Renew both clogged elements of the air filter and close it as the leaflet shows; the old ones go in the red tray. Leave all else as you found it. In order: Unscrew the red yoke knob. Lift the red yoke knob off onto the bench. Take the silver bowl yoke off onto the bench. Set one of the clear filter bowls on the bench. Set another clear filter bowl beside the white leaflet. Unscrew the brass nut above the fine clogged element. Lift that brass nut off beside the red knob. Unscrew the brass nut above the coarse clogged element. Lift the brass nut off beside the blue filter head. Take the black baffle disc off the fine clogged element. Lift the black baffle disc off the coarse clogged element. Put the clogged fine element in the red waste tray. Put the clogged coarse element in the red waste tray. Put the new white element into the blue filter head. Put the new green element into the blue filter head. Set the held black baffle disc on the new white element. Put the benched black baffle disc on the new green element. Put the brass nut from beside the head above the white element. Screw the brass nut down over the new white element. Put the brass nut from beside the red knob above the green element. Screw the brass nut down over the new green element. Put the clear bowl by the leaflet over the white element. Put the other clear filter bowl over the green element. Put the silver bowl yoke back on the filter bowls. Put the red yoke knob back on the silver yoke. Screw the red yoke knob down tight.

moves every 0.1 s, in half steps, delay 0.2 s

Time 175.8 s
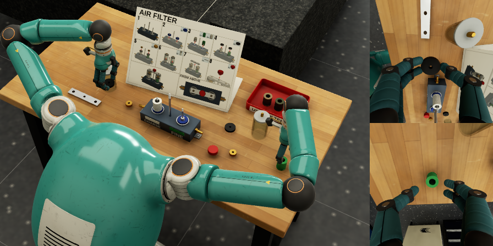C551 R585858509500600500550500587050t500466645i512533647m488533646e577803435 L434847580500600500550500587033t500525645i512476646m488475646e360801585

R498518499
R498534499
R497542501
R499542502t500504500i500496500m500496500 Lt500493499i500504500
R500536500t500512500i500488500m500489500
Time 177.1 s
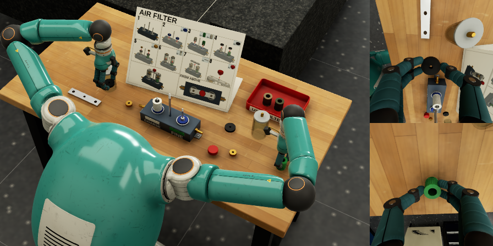C551 R585870509500600500550500587023t500480644i512520646m488520646e577804435 L434847580500600500550500587032t500526646i512476647m488476646e360801585

R498456499
R499458497t500511496
R501470498
R500484500
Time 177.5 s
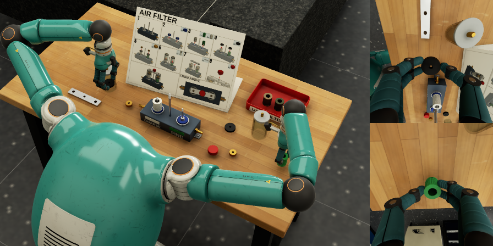C551 R584862509500600500550500587022t500481645i512519646m488520646e577804434 L434847580500600500550500587032t500526646i512477647m488476646e360801585

hold
hold
hold
R487496508
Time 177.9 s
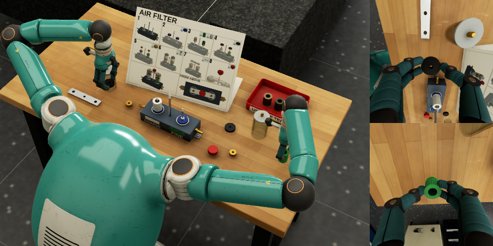C551 R584859509500600500550500587022t500481645i512519646m488520646e577803435 L434847580500600500550500587032t500526646i512477647m488476646e360801585

R469490519
R444484531
R425480539
R410476547e512488554
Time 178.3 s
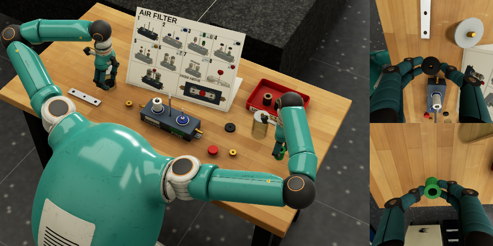C551 R578857513500600500550500587022t500481645i512519646m488520646e578803438 L434847580500600500550500587032t500526646i512477647m488476646e360801585

R405472550e509478566
R405470550
R405472550
R403472547
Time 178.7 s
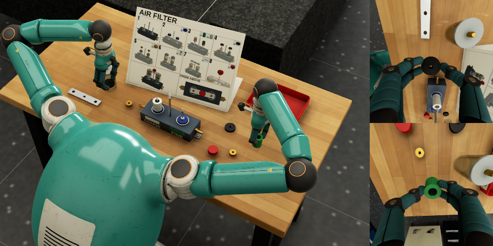C551 R558851523501600500550500587022t500481645i512519646m488520646e580799452 L434847580500600500550500587032t500526646i512477647m488476646e360801585

R404470545
R404470545
R406470546e476466589
R403472549e467462592
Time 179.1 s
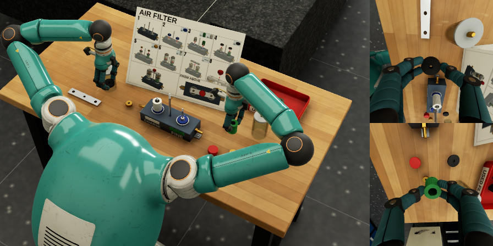C551 R537845532501600500550500587022t500481645i512519646m488520646e578794471 L434847580500600500550500587032t500526646i512477647m488476646e360801585

R402472551
R405474550
R410476545
R418484541
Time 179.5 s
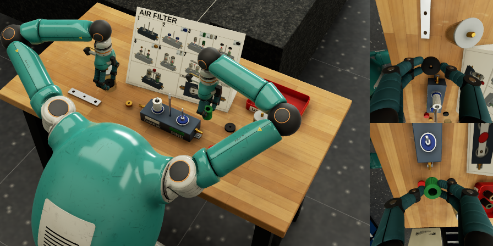C551 R516839543501600500550500587022t500481645i512519646m488520646e569787491 L434847580500600500550500587032t500526646i512477647m488476646e360801585

R430498537e454482559
R452520525
R477542512
R492558504
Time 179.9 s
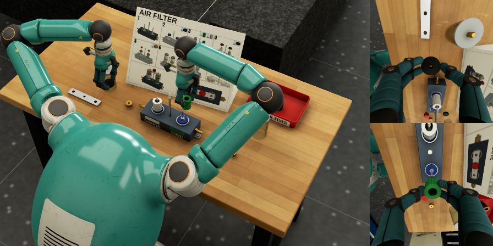C551 R501838550501600500550500587022t500481645i512519646m488520646e560783504 L434847580500600500550500587032t500526646i512477647m488476646e360801585

R497562501
R498554499
R498544499
R500534500
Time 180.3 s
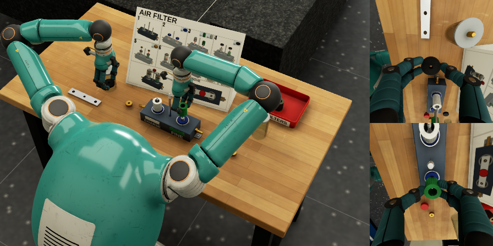C551 R500850550500600500550500587022t500481645i512519646m488520646e561789507 L434847580500600500550500587032t500526646i512477647m488476646e360801585

R500524500
R500512500
R500504500
Lt500490497i500506498m500509498
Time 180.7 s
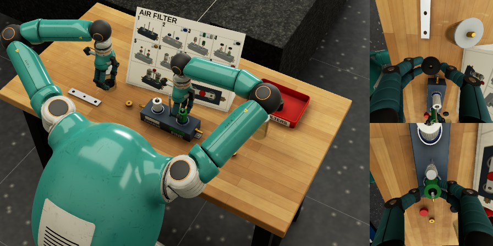C551 R500856550500600500550500587022t500481645i512519646m488520646e561791508 L434847580500600500550500587032t500526646i512477647m488476646e360801585

hold
Rt500510497
Rt500501501i500500501m500500501
Rt500481506i500517505m500517505
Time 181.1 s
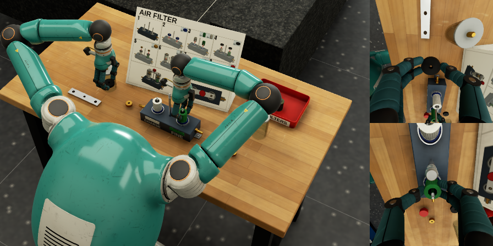C551 R500856550500600500550500587022t500481645i512519646m488520646e561791508 L434847580500600500550500587032t500525646i512477647m488476646e360801585

Rt500464506i500542504m500542504
Rt500452500i500548500m500548500
Rt500461495i500533497m500533497
Ri500520495m500520495
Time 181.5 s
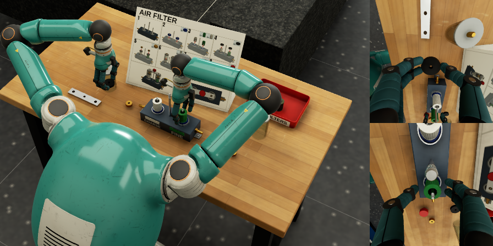C551 R500856550500600500550500587088t500449651i512554652m488554651e561791508 L434847580500600500550500587032t500525646i512477646m488476646e360801585

Rt500490497
Rt500497499i500506498
Rt500498499
R500498500t500504500i500497500m500496500 L503500499
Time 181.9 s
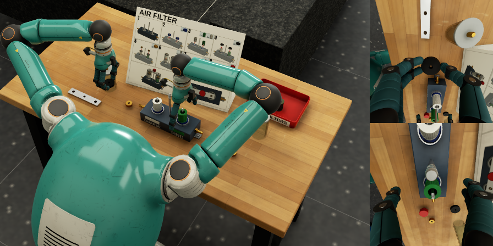C551 R500856550500600500550500587126t500426646i512573647m488573647e561791508 L434847580500600500550500587032t500525646i512477646m488476646e360801585

R502488501t500512500i500488500m500488500 L514498496
R508478501t500512500m500488500e499486489 L530494491
R525480500t500510499i500490499m500489499 L555490480
R542490499t500507499i500490499m500489499 L575488469
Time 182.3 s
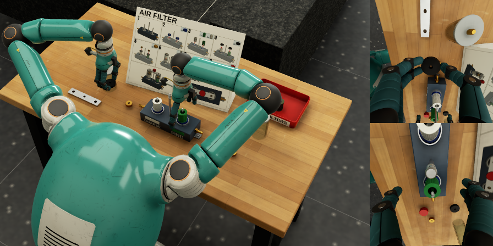C551 R500854551500600500550500587110t500436646i512563647m488563647e561790507 L437847579500600500550500587032t500525646i512477646m488476646e363801587

R563502501t500505500i500489500m500489500 L591486464
R577514503t500505500i500488500m500488500 L598486462e615482528
R584522501t500506500i500488498m500487496 L598486462e610480518
R586524500t500508500i500488494m500488492 L594488462
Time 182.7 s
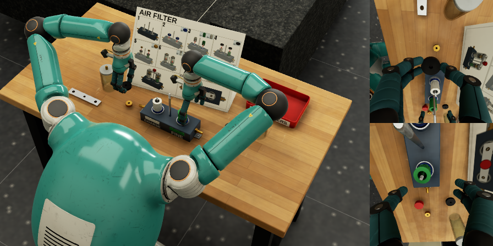C551 R513854551500600500550500587091t500443646i512551647m488550647e567792500 L455844572500600500550500587032t500525646i512477646m488476646e385798595

R588526500t500509500i500487488m500492492 L587498464
R584528501t500509498i500495493m500495493 L577506468
R575528501t500509494i500496493m500496494 L553516479
R567524500t500509491e513510471 L526524489
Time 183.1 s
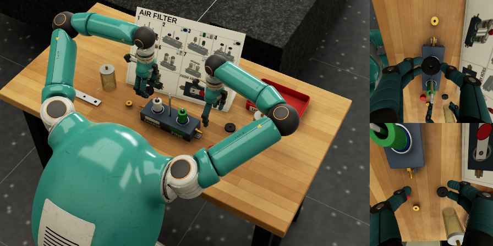C551 R531859551500600500550500587066t500453645i512536637m488537638e574798490 L474843565500600500550500587032t500525646i512477646m488476646e407796596

R551518499t500505494 L509518497
R535512503t500504494
R518508502t500503496
Rt500502501i500498499m500498499
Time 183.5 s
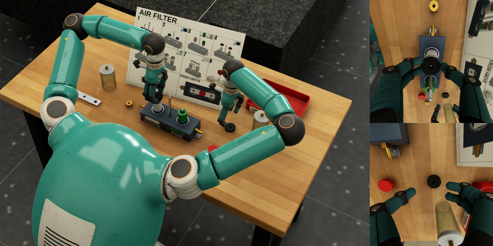C551 R543863552500600500550500587055t500462637i512534634m488534634e577800485 L478846563500600500550500587032t500525646i512477646m488476646e411798596

Rt500499501i500501500m500501500
Rt500501499i500499500m500499500
Ri500501500m500501500
Rt500501497 L499500504
Rm500501500 L498502506
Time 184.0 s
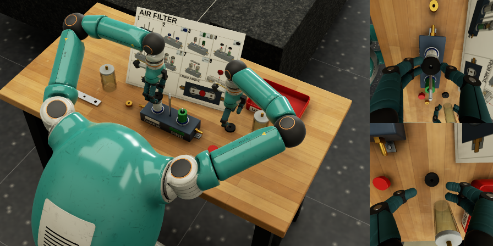C551 R543864552500600500550500587052t500464635i512534634m488534634e577800485 L478846564500600500550500587032t500525646i512477646m488476646e411798596

L498508506
L499514502
L500516500
L500518500
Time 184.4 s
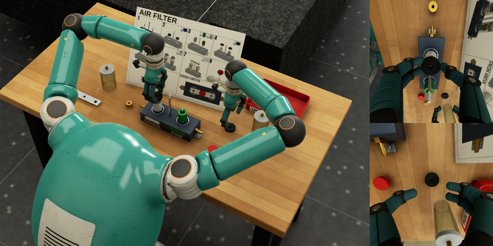C551 R543864552500600500550500587053t500465633i512534634m488534634e577800485 L477848564500600500550500587032t500525646i512477646m488476646e410799596

L500518500
L499516502
hold
hold
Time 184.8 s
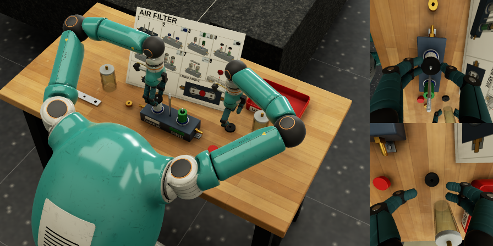C551 R543864552500600500550500587053t500465633i512534634m488534634e577800485 L478851564500600499550500587032t500525646i512476646m488476646e410800597

Lt500489497i500508498m500510498
hold
R500502500 L500502500t500492498i500506499m500508498
R499514502 Lt500497499i500502499m500503499
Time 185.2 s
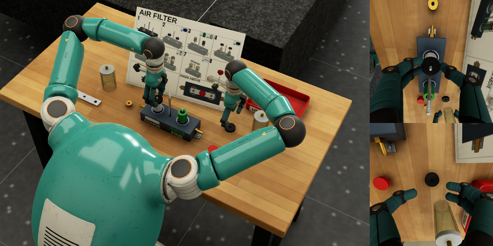C551 R543864552500600500550500587053t500465633i512534634m488534634e577800485 L478851565500600500550500587032t500525645i512476646m488475646e410800597

R501530503 Lt500501500i500499500m500499500
R499548504 L501500503t500502500i500498500m500498500
R499558504 L501498503t500503500i500497500m500497500
R499554502 L500488500t500504500i500496500m500496500
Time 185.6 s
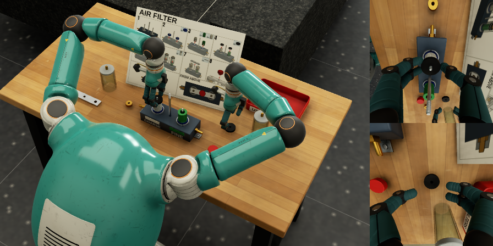C551 R543870552500600500550500587053t500465633i512534634m488534634e578803486 L478851565500600500550500587035t500526646i512475647m488474647e410801597

R500542500 L493476502t500499500i500499500m500499500
R500528500 L476476511t500494499i500504499m500504499
R498520499t500504497i500496497m500496497 L457486524t500489498i500508499m500508499e445492502
Rt500512497i500488497m500488497 L435504538t500499500i500501500m500501500
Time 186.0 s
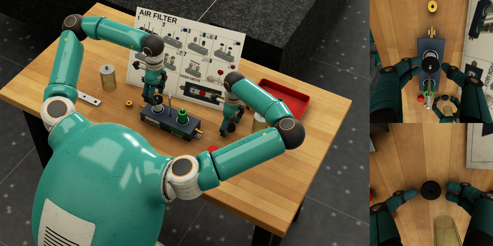C551 R543878552500600500550500587052t500465632i512534633m488534633e578806488 L475848566500600500550500587037t500527645i512473646m488472646e408799597

Ri500488498m500488498 L422520547t500496499i500503500m500503500
R500510500i500488500m500488500 L415536549t500504501i500498501m500499501
Ri500495500m500500501 L419546544
Rt500504500i500501500m500499500 L439556535
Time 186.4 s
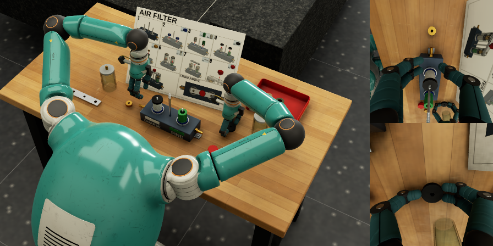C551 R543879553500600501550499587033t500474629i512524630m488525630e578807488 L460851575501600500550500587029t500522645i512477646m488476646e388802596

Rt500507498i500499499m500497499 L458562527
Rt500509497i500496498m500494498 L479554514
Rt500509497i500494498m500493498 L491538508
R501502498 L499518502
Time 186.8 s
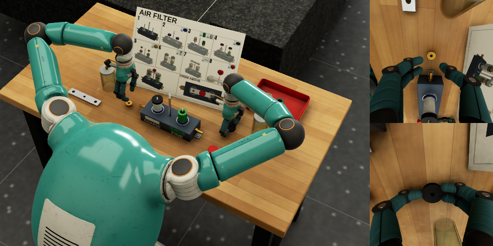C551 R543879553500600501550499587032t500476629i512524630m488526630e578807488 L449863580501600499550500587033t500525645i512476647m488475647e376807595

R501494498
R501484498
R501472498t500506497i500495498
R501460498t500505498i500496498m500494498 L500500500
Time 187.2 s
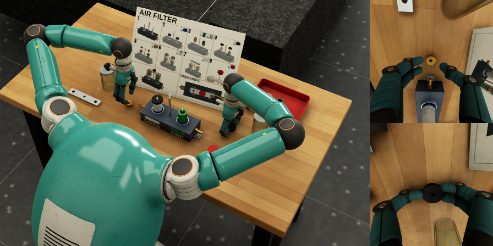C551 R543878552500600500550500587032t500476629i512524630m488526630e578806488 L449866580500600500550500587033t500525645i512476647m488475647e376808595

R500450500e496476492
R499454502e495478496
R499466502i500496499e494480498
R499482502e498492499
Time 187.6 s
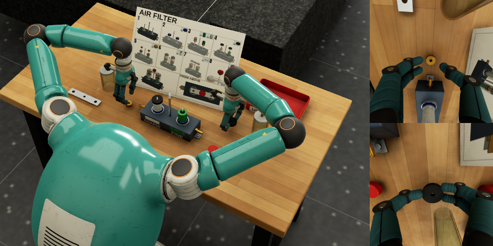C551 R543869552500600500550500587032t500476629i512524630m488526630e577802486 L449866580500600500550500587033t500525645i512476647m488475647e376808595

hold
hold
hold
R485492500 L500514500
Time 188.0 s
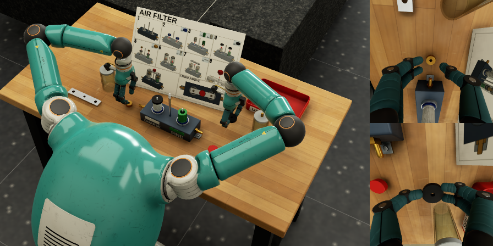C551 R543867552500600500550500587032t500476629i512524630m488526630e577801486 L449866580500600500550500587033t500525645i512476647m488475647e376808595

R468484501 L500528500e502504501
R446470500 L500536500
R427460498 L500534500t500496500i500505500m500505500
R413452498e473468538 L502530501t500489500i500511500m500512500
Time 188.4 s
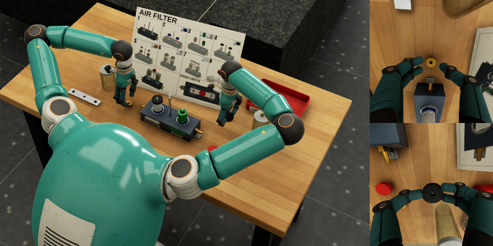C551 R537863552500600500550500587032t500476629i512524630m488526630e576800489 L449871580500600500550500587033t500525645i512476647m488475647e376809595

R404450497e465460544 L501522503t500496499i500503499m500503499
R404450497 Lt500498500i500503500m500503500
R408454498 Lt500498499i500502499m500503499
R415464498 L500502500t500492498i500506498m500507498
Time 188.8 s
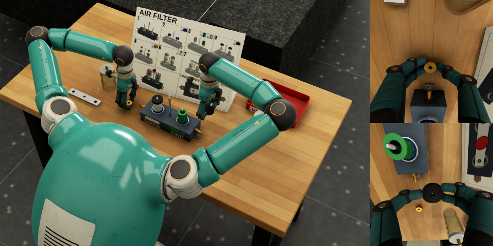C551 R517853551501600500550499587032t500476629i512524630m488526630e569792498 L450875581500600500550500587021t500519645i512482646m488481646e376811596

R423478499 Lt500488496i500510497m500510497
R446500500 Lt500487495i500510497m500511496
R471514499 L500498500m500511497
R490514499 L500490500t500490496i500507498m500509497
